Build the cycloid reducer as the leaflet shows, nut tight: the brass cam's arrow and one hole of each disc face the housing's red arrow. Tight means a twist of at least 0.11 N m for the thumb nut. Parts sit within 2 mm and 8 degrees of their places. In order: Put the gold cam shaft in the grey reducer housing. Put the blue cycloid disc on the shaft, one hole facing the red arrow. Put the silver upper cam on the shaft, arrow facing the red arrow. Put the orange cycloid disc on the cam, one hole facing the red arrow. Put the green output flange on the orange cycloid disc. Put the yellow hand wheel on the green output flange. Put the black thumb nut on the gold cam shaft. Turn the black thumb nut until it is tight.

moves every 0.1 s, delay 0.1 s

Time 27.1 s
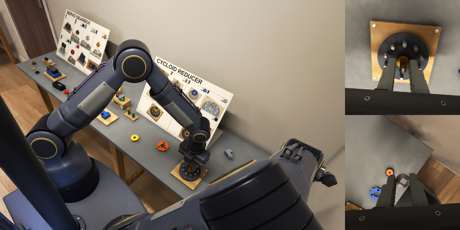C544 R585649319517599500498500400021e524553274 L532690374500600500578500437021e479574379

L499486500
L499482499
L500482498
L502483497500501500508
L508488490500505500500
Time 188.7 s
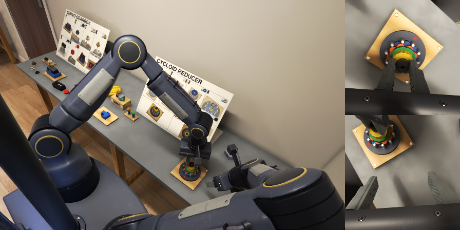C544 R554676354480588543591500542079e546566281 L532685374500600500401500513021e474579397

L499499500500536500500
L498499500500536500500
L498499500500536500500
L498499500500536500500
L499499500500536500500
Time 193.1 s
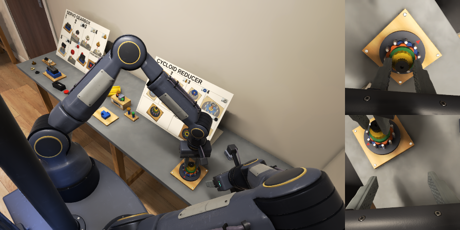C544 R554676354480588543591500542079e546566281 L532685374500600500401500486033e474577394

L499499500500469500500
L499499500500470499500
L498499500500470499500
L498499500499469500500
L499499500499470500500
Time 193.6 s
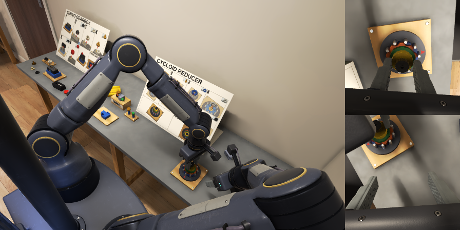C544 R554676354480588543591500542079e546566281 L532685374501600501425501434033e475574388

L499500501500469500500
L499500500500470500500
L498500500500469500500
L499499500500469499500
L499499500500477499500
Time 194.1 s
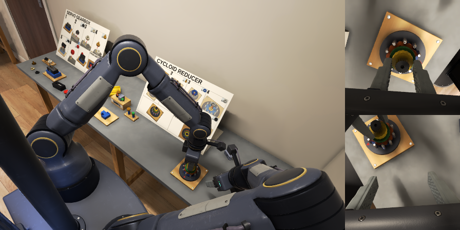C544 R554676354480588543591500542079e546566281 L532685374500600500474501404033e476572382

L498499500500489500500
hold
L499499500500500500500
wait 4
L499500500500500500495
hold
hold
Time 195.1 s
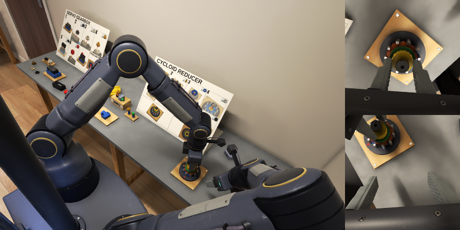C544 R554676354480588543591500542079e546566281 L533685374501600501489501401033e476571379

hold
L498499500500500500495
hold
L499499500500500500495
hold
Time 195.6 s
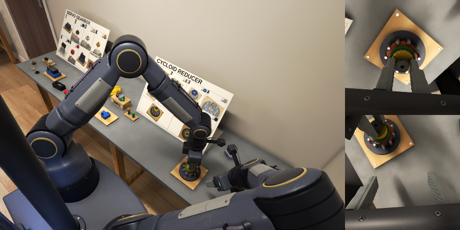C544 R554676354480588543591500542079e546566281 L532685374500600501489501401021e476571379

hold
hold
L499499500500500499495
hold
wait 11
L499499500500509500500
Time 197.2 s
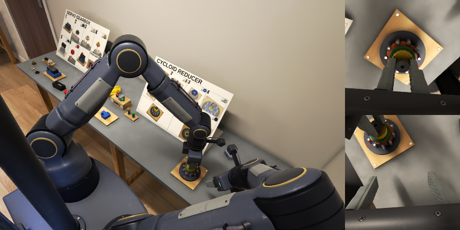C544 R554676354480588543591500542079e546566281 L532685374501600500489501401021e476571379

L499499500500525500500
L499499500500536500500
L499499500500539500500
L499499500500539500500
L499499500500540500500
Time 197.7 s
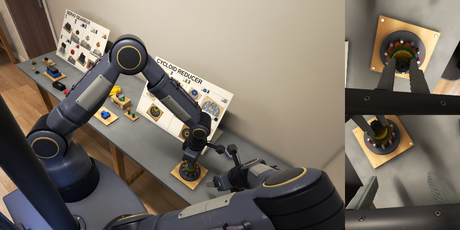C544 R554676354480588543591500542079e546566281 L532685374501600500446501416021e475573385

L499499500500540500500
L499499500501540500500
L499499500501540500500
L499499500500539500500
L499499500500539500500
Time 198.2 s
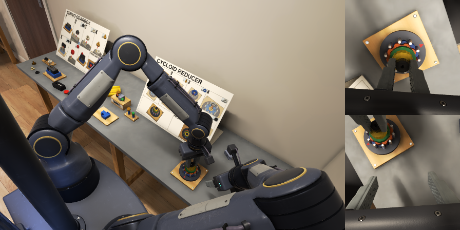C544 R554676354480588543591500542079e546566281 L532685374500600501403501476021e475576392

L499499500500540500500
L499499500500540500500
L499499500500539500500
L499499500500540500500
L499499500500539500500
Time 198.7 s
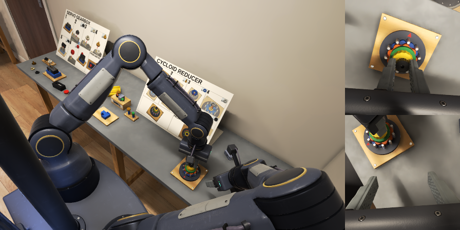C544 R554676354480588543591500542079e546566281 L532685374500600501409500542021e474580399

L499499500501539500500
L499499500501540500500
L499499500500540500500
L499499500500539500500
L499499500500539500500
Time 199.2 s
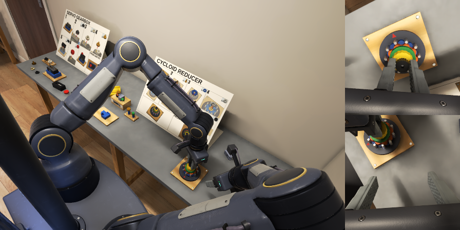C544 R554676354480588543591500542079e546566281 L532685374500600501469500595021e473585405

L499499500500530500500
L499499500500515500500
hold
hold
L499499500500500500514
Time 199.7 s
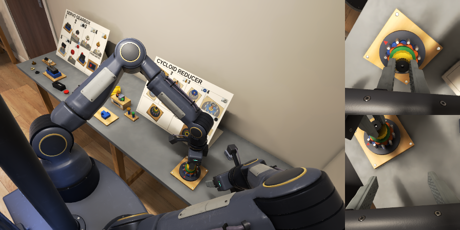C544 R554676354480588543591500542079e546566281 L532685374501600501511499599021e473587407

L499499500500500500512
hold
hold
hold
hold
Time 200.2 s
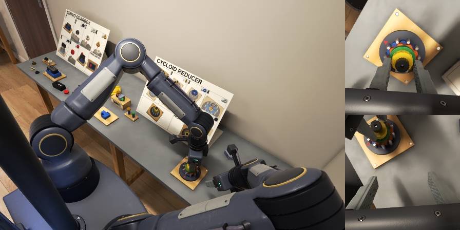C544 R554676354480588543591500542079e546566281 L533685374500600500511499599033e473587407

hold
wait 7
L499500500500493500500
L498500500500481499500
L498499500500472499500
L498499500500469500500
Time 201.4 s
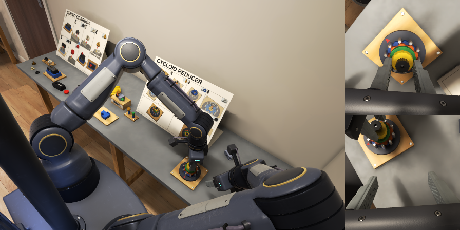C544 R554676354480588543591500542079e546566281 L532685374501600501492499600033e473586406

L500499499500469500500
L499499500500469500500
L499499500500470500500
L499499500500470499500
L499499500500469499500
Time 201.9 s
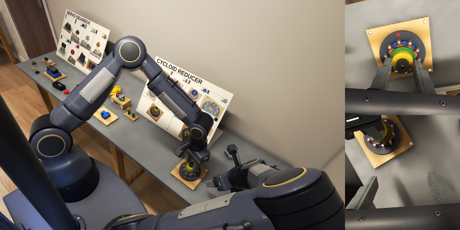C544 R554676354480588543591500542079e546566281 L532685374500600501439500579033e473583402

L498499500500469500500
L499499500499469500500
L499499500500469500500
L499500500500469500500
L499499499500469499500
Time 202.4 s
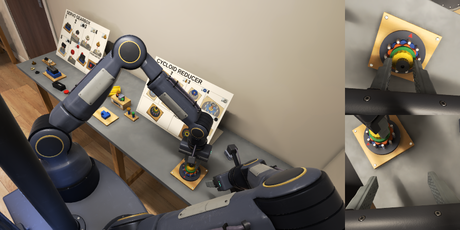C544 R554676354480588543591500542079e546566281 L532685374500600501405500532033e474579397

L498499500500469499500
L498499500500470500500
L499500501500469500500
L499499501500469500500
L499499500500470500500
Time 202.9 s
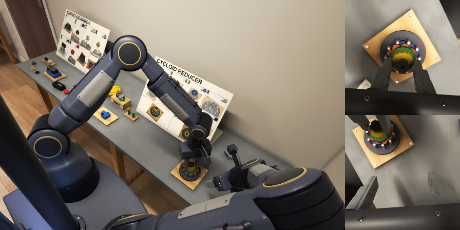C544 R554676354480588543591500542079e546566281 L532685374500600501402501480033e475576392

L499499500500470499500
L499499500500470499500
L498499500499469500500
L499499500499469500500
L499500500500469500500
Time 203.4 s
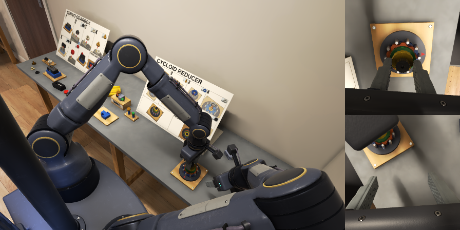C544 R554676354480588543591500542079e546566281 L532685374500600501429501430033e475573386

L498500499500470500500
L498500500500469500500
L498499500500469499500
L499499500500476499500
L499499500500489500500
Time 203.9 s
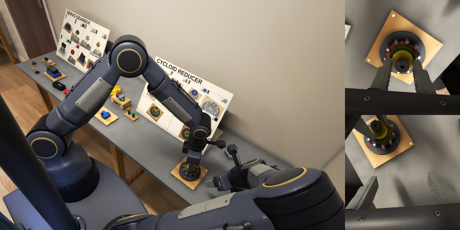C544 R554676354480588543591500542079e546566281 L532685374501600501484501401033e476571380

hold
hold
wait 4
L499499501500500500495
hold
hold
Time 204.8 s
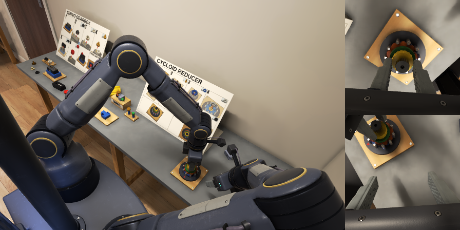C544 R554676354480588543591500542079e546566281 L533685374500600501489501401033e476571379

L498500500500500500495
hold
L499499500500500499495
L499499500
L499499500500500500500
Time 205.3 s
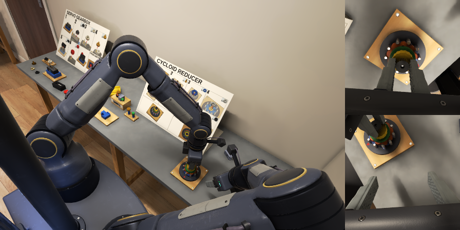C544 R554676354480588543591500542079e546566281 L532685374500600501489501401021e476571379

hold
L499499500500500500495
hold
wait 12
L499499500500509500500
L499499500500525500500
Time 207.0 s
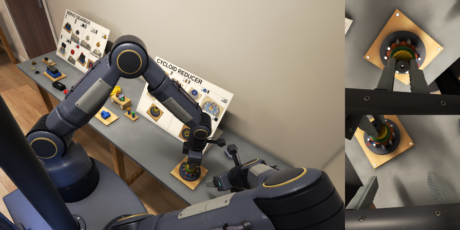C544 R554676354480588543591500542079e546566281 L532685374500600501489501401021e476571379

L499499500500536500500
L499499500500540500500
L499499500500540500500
L499499500500540500500
L499499500500539500500
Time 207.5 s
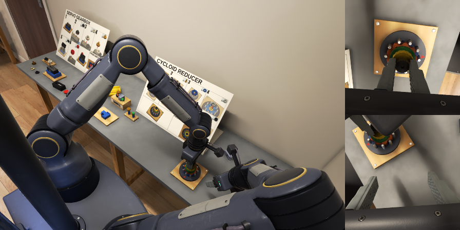C544 R554676354480588543591500542079e546566281 L532685374500600501434501425021e476573386

L499499500500539500500
L499499500500540500500
L499499500500540500500
L499499500500539500500
L499499500500540500500
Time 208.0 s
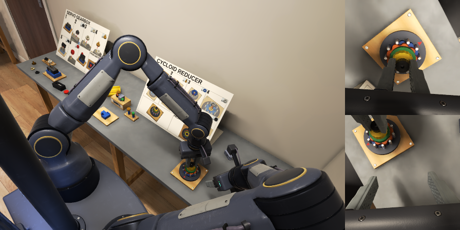C544 R554676354480588543591500542079e546566281 L532685374501600500401501490021e474577393

L499499500501540500500
L499499500501539500500
L499499500500539500500
L499499500500540500500
L499499500500540500500
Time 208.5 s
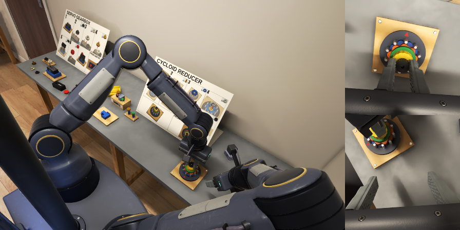C544 R554676354480588543591500542079e546566281 L532685374501600501420500560021e474581400

L499499500500540500500
L499499500500540500500
L499499500500539500500
L499499500501540500500
L498499500501531500500
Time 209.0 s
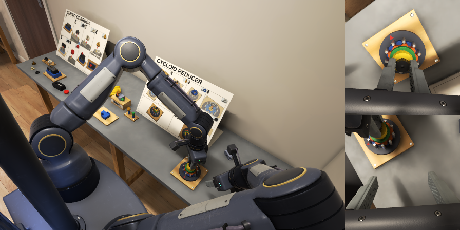C544 R554676354480588543591500542079e546566281 L532685374501600500483500598021e473586406

L498499500500515500500
hold
L499499500500501500500
hold
L499499500500500500500
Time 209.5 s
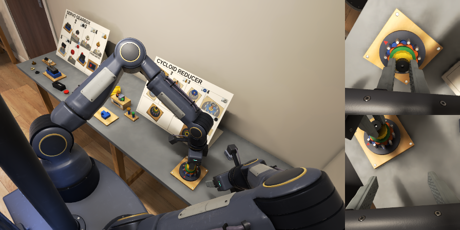C544 R554676354480588543591500542079e546566281 L532685374501600501511499599021e473587407

L499499500500500500515
L499499500500500500512
hold
hold
hold
hold
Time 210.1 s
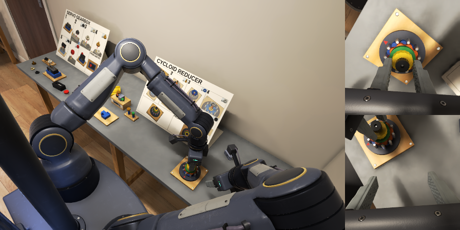C544 R554676354480588543591500542079e546566281 L533685374500600501511499599033e473587407

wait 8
L499500500500493500500
L498500500500481499500
L498499500500472499500
L498499500500469500500
L500499500500469500500
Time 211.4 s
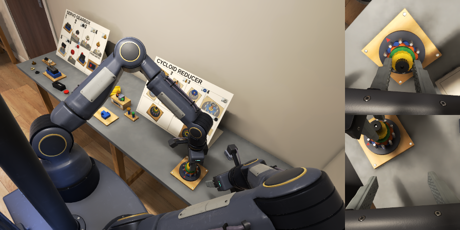C544 R554676354480588543591500542079e546566281 L532685374501600501487499599033e473585406

L499499500500470500500
L499499500500469500500
L499499500500469499500
L499499500500469499500
L498500500500469500500
